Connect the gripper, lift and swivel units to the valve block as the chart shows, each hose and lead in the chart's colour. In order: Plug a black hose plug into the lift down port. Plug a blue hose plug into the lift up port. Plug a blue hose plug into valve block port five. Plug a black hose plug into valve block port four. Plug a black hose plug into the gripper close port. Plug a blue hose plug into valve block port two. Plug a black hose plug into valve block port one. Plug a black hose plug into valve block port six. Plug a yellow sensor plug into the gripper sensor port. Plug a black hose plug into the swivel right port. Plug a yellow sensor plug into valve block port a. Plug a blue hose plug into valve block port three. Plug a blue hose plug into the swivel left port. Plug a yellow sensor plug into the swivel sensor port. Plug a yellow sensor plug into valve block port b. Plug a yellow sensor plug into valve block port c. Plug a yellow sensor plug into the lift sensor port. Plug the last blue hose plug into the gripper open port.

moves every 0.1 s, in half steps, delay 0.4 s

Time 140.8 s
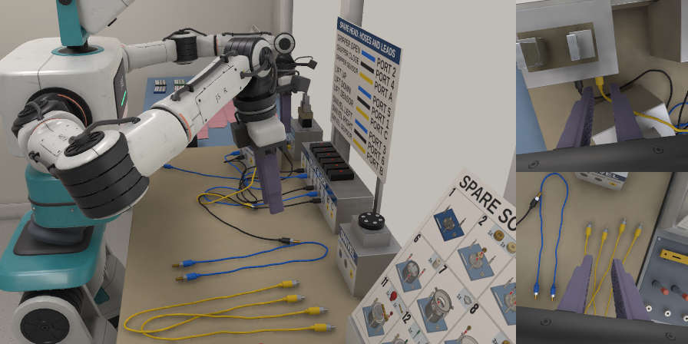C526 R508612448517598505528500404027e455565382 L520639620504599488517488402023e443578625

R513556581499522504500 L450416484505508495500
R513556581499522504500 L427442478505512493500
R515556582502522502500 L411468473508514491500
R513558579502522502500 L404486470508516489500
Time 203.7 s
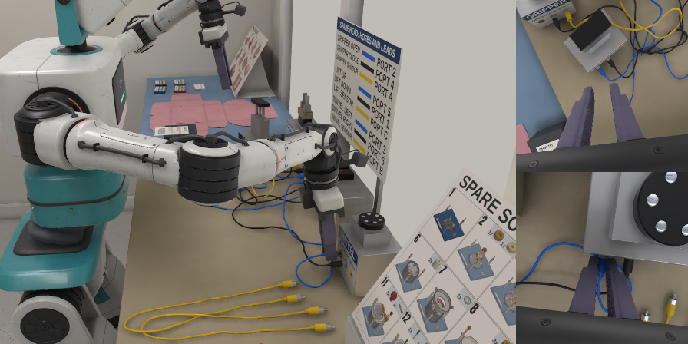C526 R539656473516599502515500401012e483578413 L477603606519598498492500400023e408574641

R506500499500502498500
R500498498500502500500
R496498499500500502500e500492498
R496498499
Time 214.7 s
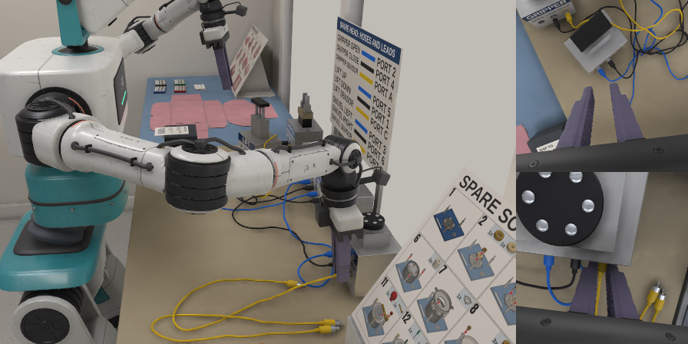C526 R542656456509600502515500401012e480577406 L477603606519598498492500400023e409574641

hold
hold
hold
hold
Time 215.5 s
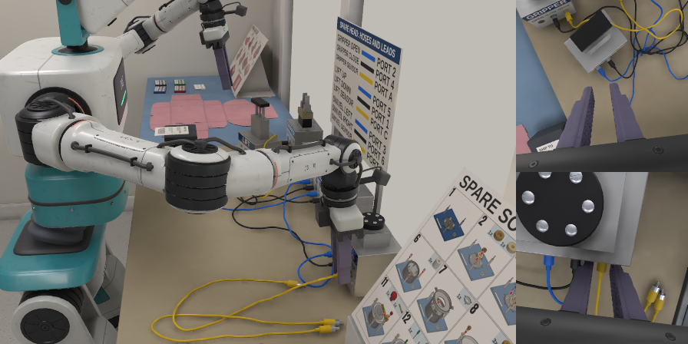C526 R542656456509600502515500401023e480577406 L477603606519598498492500400023e409574641

hold
R496500499500500502500
hold
hold
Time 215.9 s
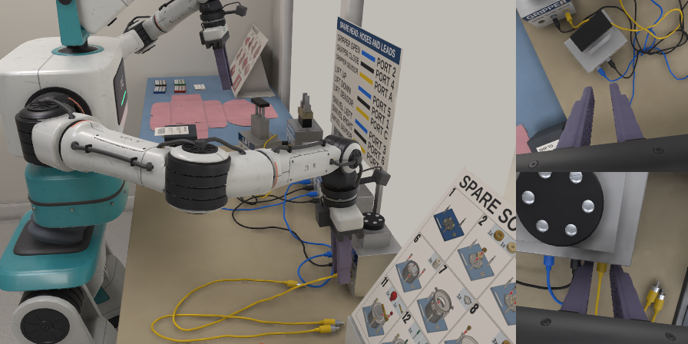C526 R542656456509600502515500401023e480577406 L477603606519598498492500400023e409574641

hold
R498480500
R490460498500502500500
R465462500500510500500
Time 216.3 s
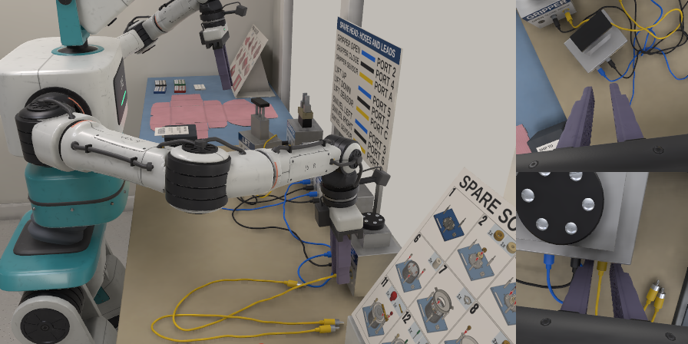C526 R542656456509600501515500401023e480577406 L477603606519598498492500400023e409574641

R441478502500520502504
R432488507500528502500
R430494509500532502500
R436502510500532502500e485490481
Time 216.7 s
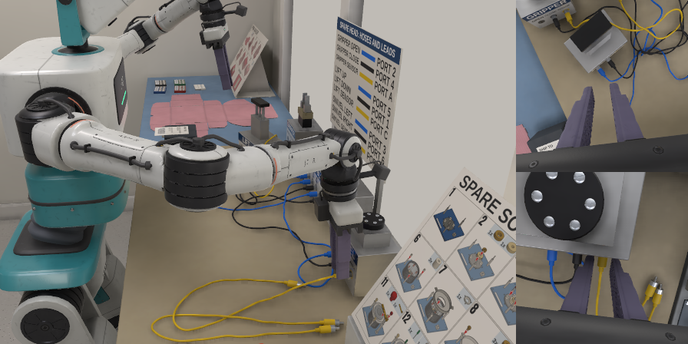C526 R540651455509600501514500401023e478575404 L477603606519598498492500400023e409574641

R446510509500528502500
R463520506500520502500
R477528502500510502500
R489520502500504502500
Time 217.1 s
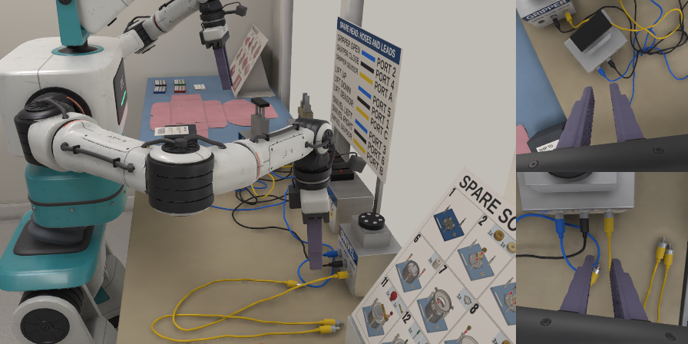C526 R527648457509600499496500400027e474574399 L477603606519598498492500400023e409574641

R496506501
hold
hold
R502524502502508498500
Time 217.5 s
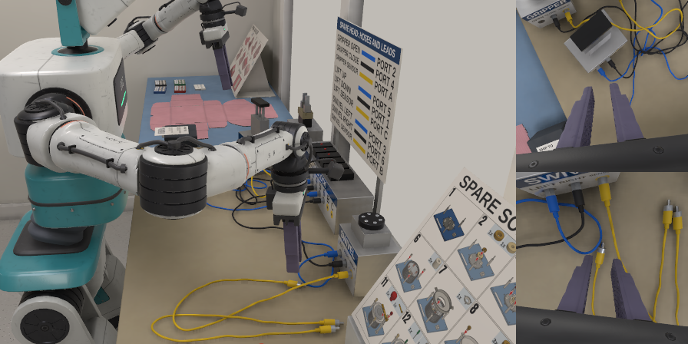C526 R518653458508600498480499402027e473574397 L477603606519598498492500400023e409574641

R501548504502514498500
R500554502500510500500
R500544500500504500500
R500524500
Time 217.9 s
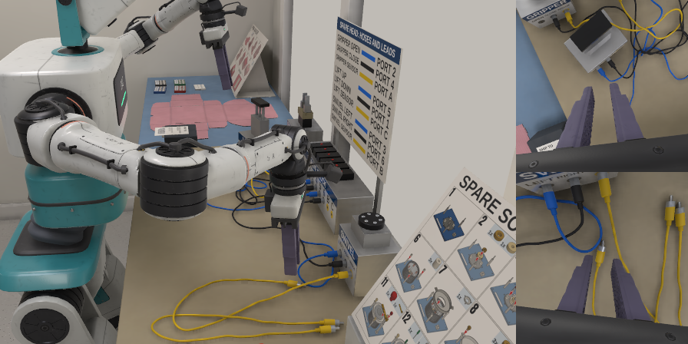C526 R518653458508600498479499402027e473574397 L477603606519598498492500400023e409574641

R500508500
hold
R500502500500500500473
hold
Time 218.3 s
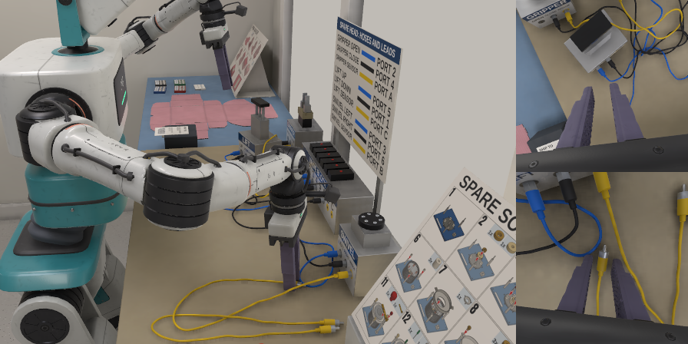C526 R518664459507600498473500404027e474579398 L477603606519598498492500400023e409574641

hold
hold
hold
hold
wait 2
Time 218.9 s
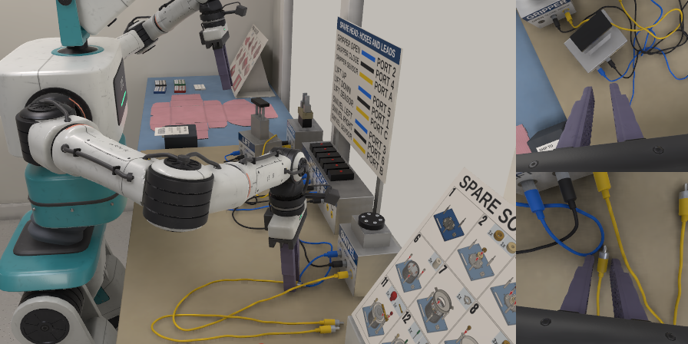C526 R518664459508600498473501404013e474579398 L477603606519598498492500400023e409574641

hold
R500480498
R500456500
R506438515500494500500
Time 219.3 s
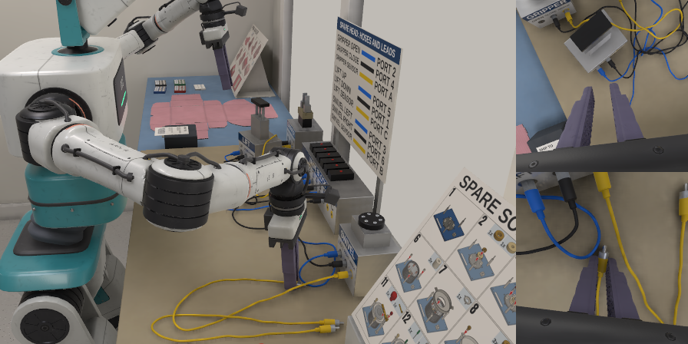C526 R518664459508600498473500404012e474579398 L477603606519598498492500400023e409574641

R509436534500488500500e516470523
R516452563500484500500e531476544
R522474587500482500500e545488570
R524490599500480500500e547494583
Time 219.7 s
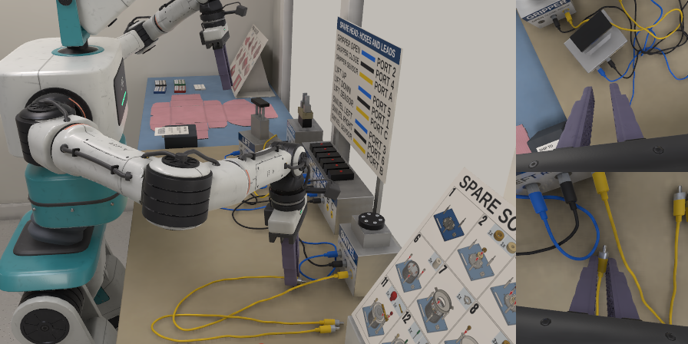C526 R518660459508600498473500404012e473578397 L477603606519598498492500400023e409574641

R526498602500480498500
R526498602502482498500
R524500599502482498500
R524498599502480498500
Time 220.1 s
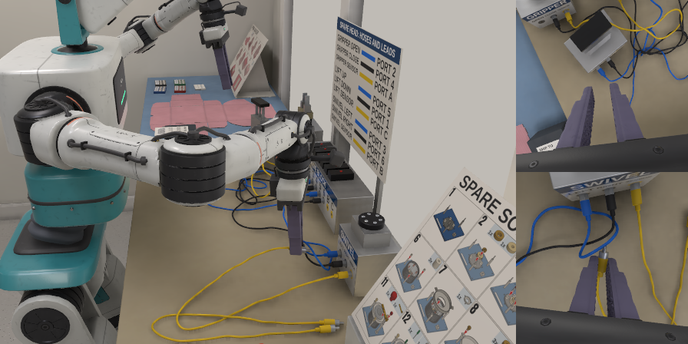C526 R521649471508600499484500401012e480573407 L477603606519598498492500400023e408574641

R524498601500480498500e515500592
R525500597500482498500e510498597
R524502591501484496500
R519510572501488496500
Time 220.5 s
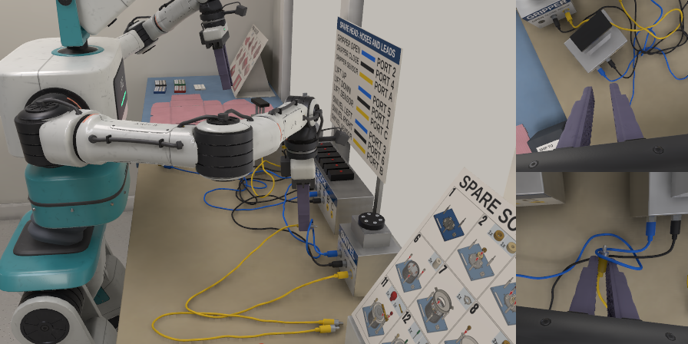C526 R526649493507600500498500400012e488574426 L477603606519598498492500400023e409574641

R512522549500490498500
R508530524
R505532507
R502520500
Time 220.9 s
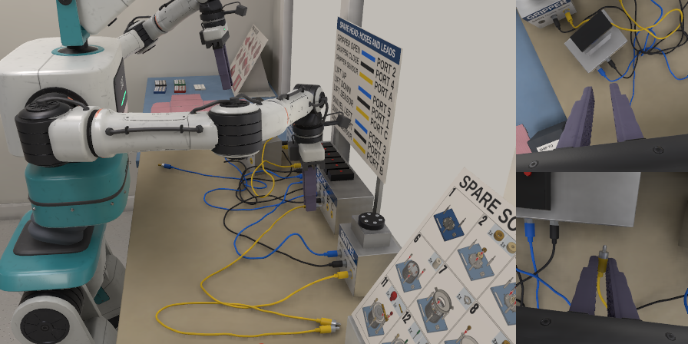C526 R531649515508600501512500401012e491575448 L477603606519598498492500400023e409574641

hold
hold
hold
hold
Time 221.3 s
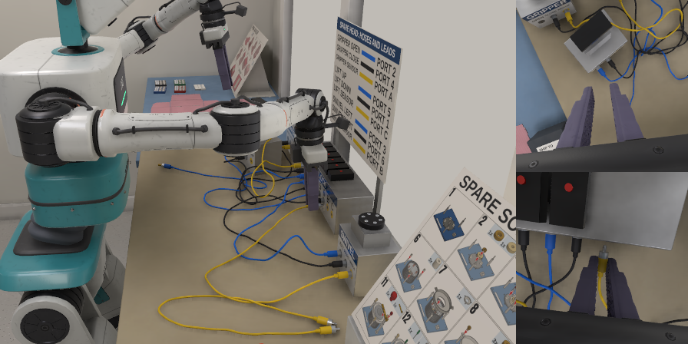C526 R533655521508600501516500401012e490579456 L477603606519598498492500400023e409574641

R508502503
R513502506500500498500
R511502506
R508500503
R508500501
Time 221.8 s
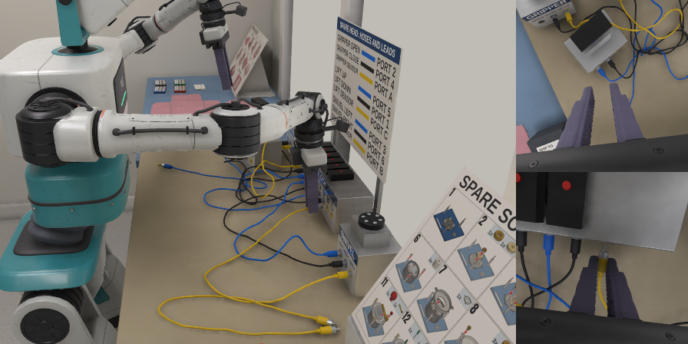C526 R533655521509600502516500401012e490579456 L477603606519598498492500400023e409574641

R510500502
hold
hold
hold
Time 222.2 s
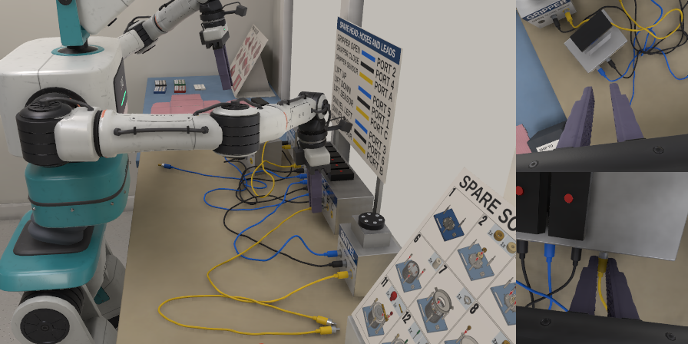C526 R536656522509600502516500401012e490580459 L477603606519598498492500400023e409574641

hold
R510500502501500496500
R514500502
R518500503501500496500
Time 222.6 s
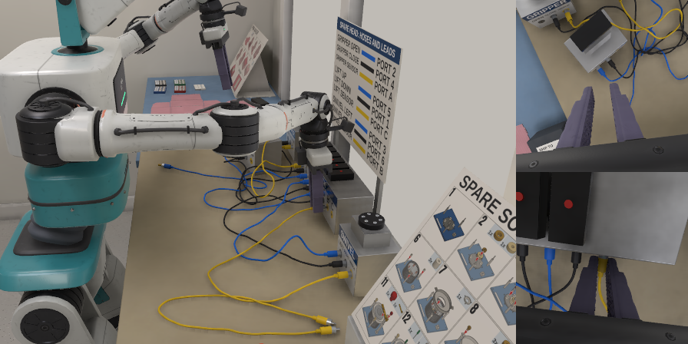C526 R536656523509600502516500401012e489580459 L477603606519598498492500400023e409574641

R520500503
R522500504501500494500
R524500504503500492500
R520500503
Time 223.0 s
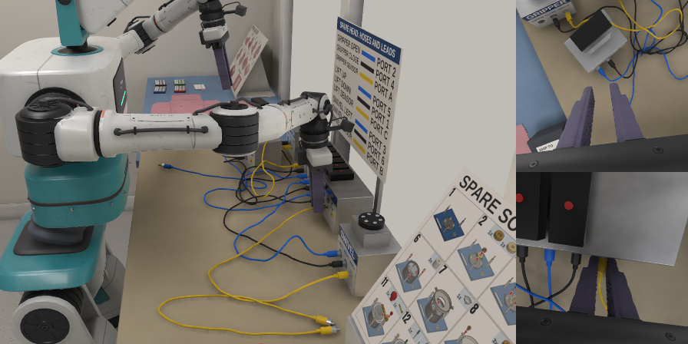C526 R537656523509600501517500401012e489580460 L477603606519598498492500400023e409574641

R522500504
hold
R520500503
R514500502501500494500
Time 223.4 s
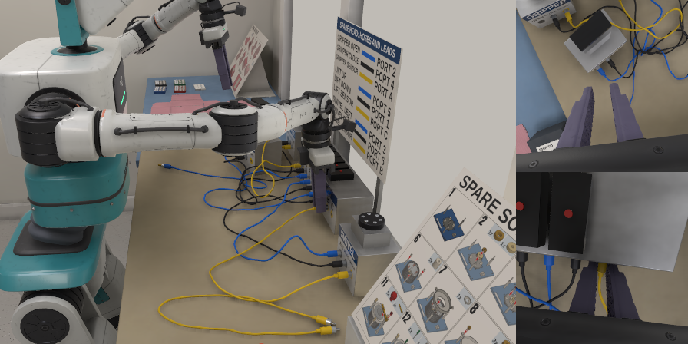C526 R538656523510600501517500401012e489580461 L477603606519598498492500400023e409574641

R506500501501500496500
R500498500500500498500
R496498499502500500500
R494498499
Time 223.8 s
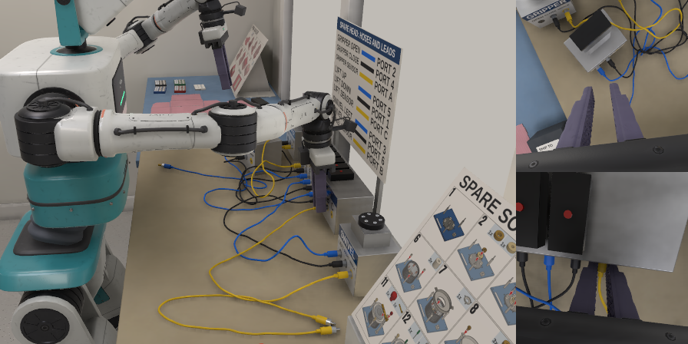C526 R538656523509600502517500401012e489580461 L477603606519598498492500400023e409574641

R494498499500500502500
hold
hold
hold
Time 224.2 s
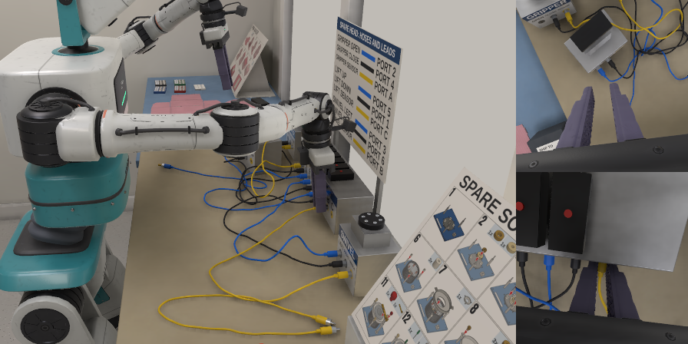C526 R538656523510600502517500401012e489580460 L477603606519598498492500400023e409574641

hold
R498498500500500500500
hold
hold
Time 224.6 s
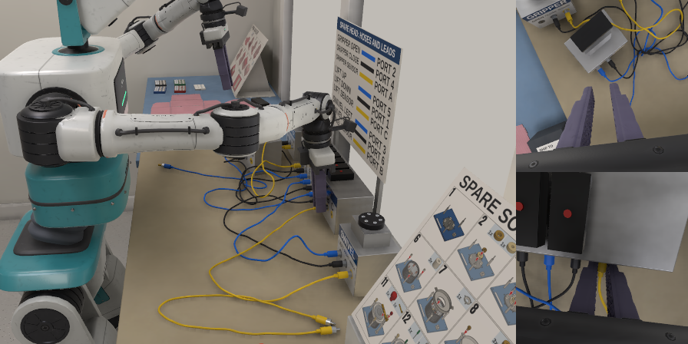C526 R538656523509600502517500401012e489580460 L477603606519598498492500400023e409574641

hold
R500500500
hold
hold
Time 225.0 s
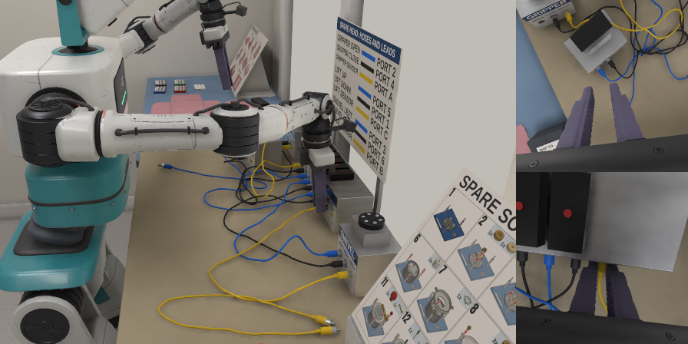C526 R538656523510600502517500401012e489580460 L477603606519598498492500400023e409574641

hold
R500500500500500500511
hold
hold
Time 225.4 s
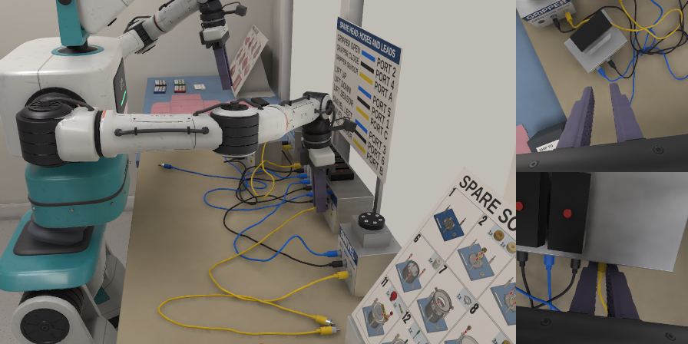C526 R538656523509600502517500401012e489580460 L477603606519598498492500400023e409574641

hold
hold
hold
hold
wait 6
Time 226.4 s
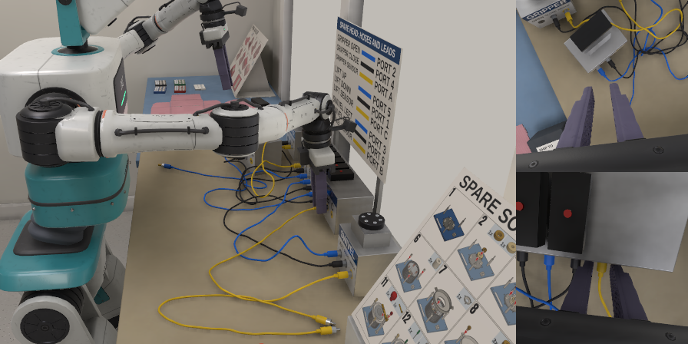C526 R538656523510600502517500401023e489580460 L477603606519598498492500400023e409574641

R496478499
R489458492500502502500
R482464461500508502500
R477482429500514500504
R483494406500518500500
R491498397500520502500e494488400
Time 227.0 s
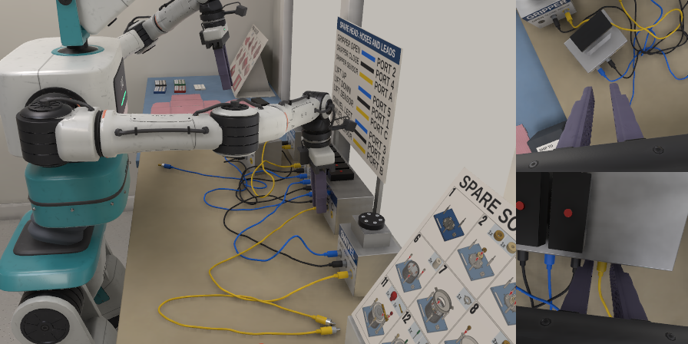C526 R538654523509600502517500401023e489580460 L477603606519598498492500400023e409574641

R493498393500522502500
R494498392500522502500
R494500392499522504500
R493500393499522504500
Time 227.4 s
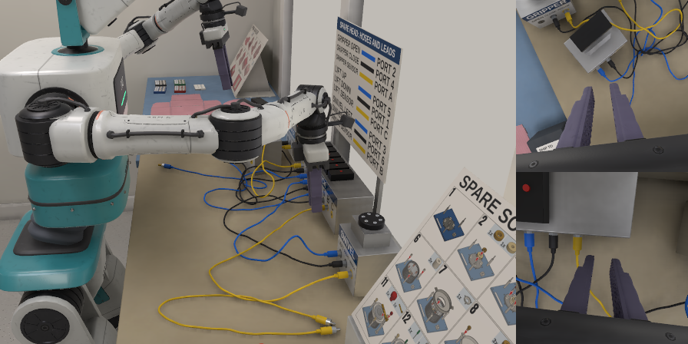C526 R534649510510600501508500400023e491576444 L477603606519598498492500400023e409574641

R493500395500522502500e470492424
R495498394498522500500
R495496394500522502500
R493498393500522502500
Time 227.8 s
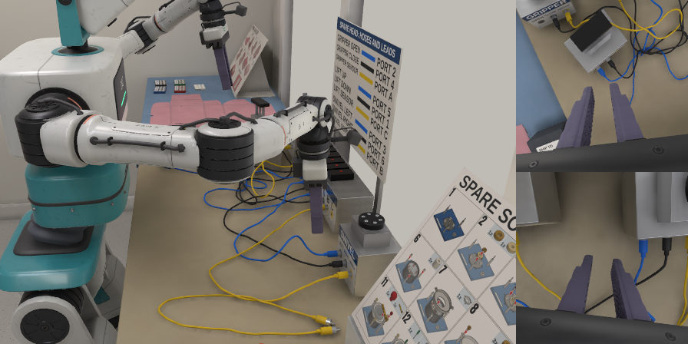C526 R533648486509600500491501400027e487575423 L477603606519598498492500400023e409574641

R493500393500522502500
R495502396498520502500e458498446
R496506404498518502500e461498455
R495514418500518500500e464502462
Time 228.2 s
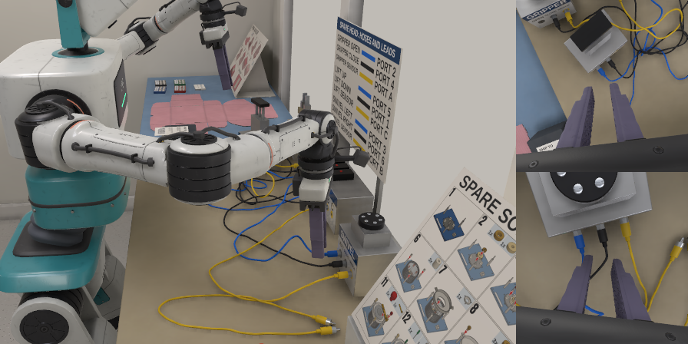C526 R531648463508600499474501403027e479575405 L477603606519598498492500400023e409575641

R497524443500512500500
R499526467498506500500
R498518486
hold
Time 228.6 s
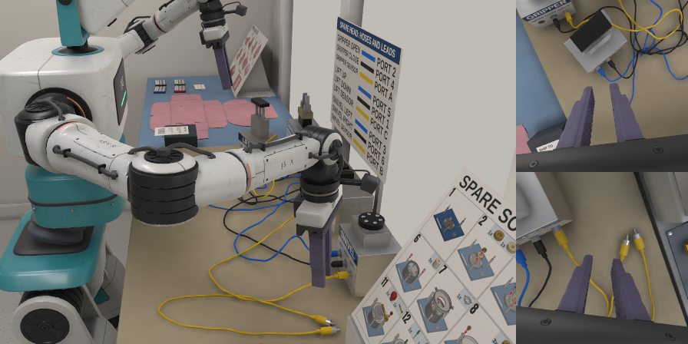C526 R530648440507600497460500408027e469575393 L477603606519598498492500400023e409574641

R500500500500500500500
hold
R500502502
R498518510
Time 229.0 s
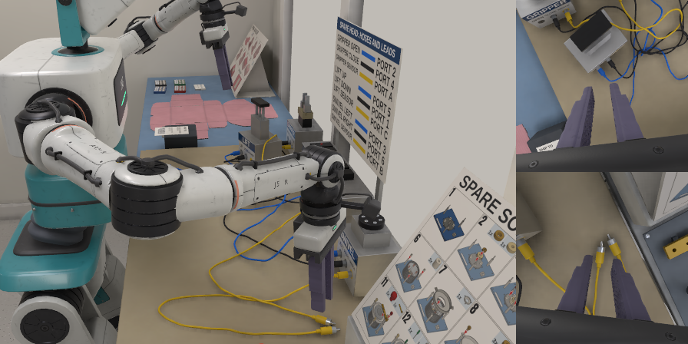C526 R530653432507600496454500411027e466576389 L477603606519598498492500400023e409574641

R497536516500498500500
R498544512500496500500
R499542506
R501530496
R504518490
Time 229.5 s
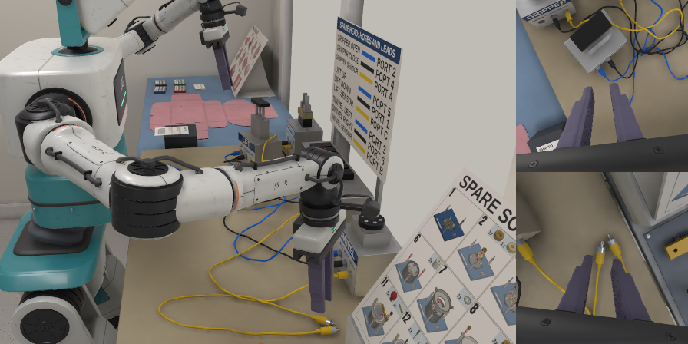C526 R530655432507600496454500411027e466577389 L477603606519598498492500400023e409574641

R504508490
hold
hold
R500500502500500500473
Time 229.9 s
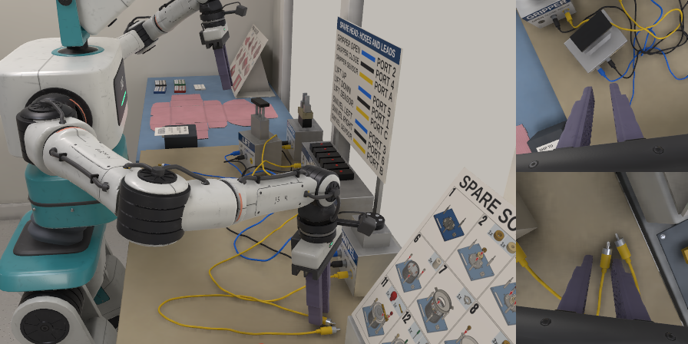C526 R529663434507600496456500410027e467580390 L477603606519598498492500400023e409574641

hold
R500500500
hold
hold
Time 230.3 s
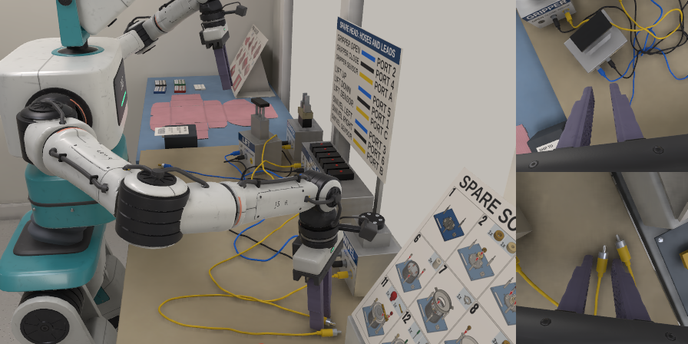C526 R530664433507600497456500410027e467580390 L477603606519598498492500400023e409574641

hold
hold
hold
hold
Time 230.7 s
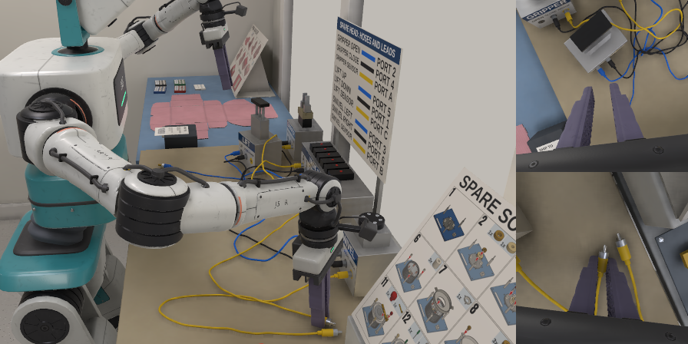C526 R530664433507600497456500410012e467580390 L477603606519598498492500400023e409574641

R500478500
R501454504
R503436519500496500500
R501434541500492502500e515472517
R504454572500486502500
R507478594500480500500
R507494605500476500500
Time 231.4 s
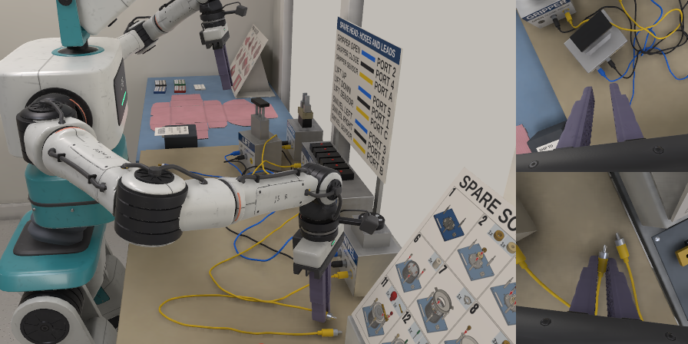C526 R530659433508600497456500410012e466579390 L477603606519598498492500400023e409574641

R507498607500476500500
R507500607500476498500e544494568
R507500607502476498500
R507500607502476498500
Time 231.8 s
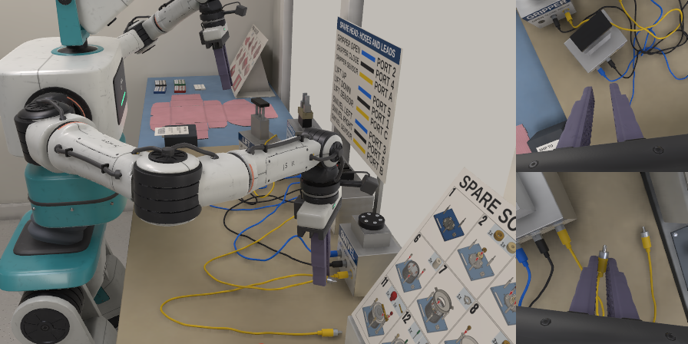C526 R531649450507600497468500405012e475575400 L477603606519598498492500400023e409574641

R504500608500476500500
R506500608500476500500
R506500608502476498500e524502587
R507500605502476498500e518500588
